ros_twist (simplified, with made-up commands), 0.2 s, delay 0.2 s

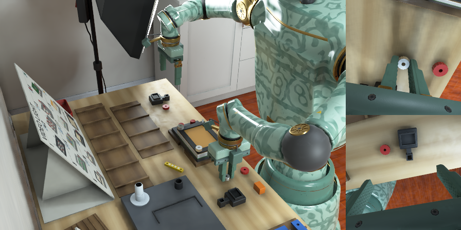R 347 -366 118, 1 0 -100, 2 -100 0, 110. L 374 89 19, 0 1 -100, -100 -1 0, 18. Base. Camera 871 808 825, -34 -75 -57, -91 42 -1

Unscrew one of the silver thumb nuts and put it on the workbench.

right_twist: {linear: {x: 0.000, y: 0.000, z: 0.000}, angular: {x: 0.00, y: 0.00, z: 0.00}}
right_gripper: {position: 0.110}
left_twist: {linear: {x: 0.000, y: 0.000, z: 0.000}, angular: {x: 0.00, y: 0.00, z: 0.00}}
left_gripper: {position: 0.034}
cmd_vel: {linear: {x: 0.000, y: 0.000}, angular: {z: 0.00}}
